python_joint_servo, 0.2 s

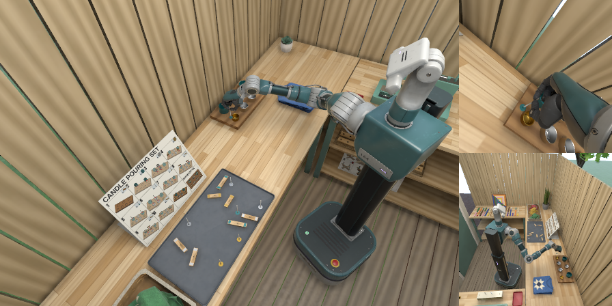R joints -39 42 64 97 39 -65 23, 231 -709 130, 6 -7 -100, 51 -86 10, 0, tips 17 37 106, 19 52 108, 6 43 71, -10 41 64, -21 39 57. Torso joints 697. Base. Camera 809 226 1187, -31 -53 -79, -82 58 -6
arm.servo_j([-0.672, 0.731, 1.119, 1.687, 0.688, -1.141, 0.410])
arm.gripper.move(0.000)
arm.move_thumb(0.017, 0.037, 0.106)
arm.move_index(0.019, 0.052, 0.108)
arm.move_middle(0.006, 0.043, 0.071)
arm.move_ring(-0.010, 0.041, 0.064)
arm.move_little(-0.021, 0.039, 0.057)
torso.move(0.697)
base.move(0.000, 0.000, 0.000)

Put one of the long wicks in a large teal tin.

arm.servo_j([-0.634, 0.809, 1.135, 1.507, 0.655, -1.112, 0.433])
arm.move_thumb(0.017, 0.038, 0.106)
arm.move_index(0.019, 0.050, 0.107)
arm.move_middle(0.006, 0.043, 0.072)
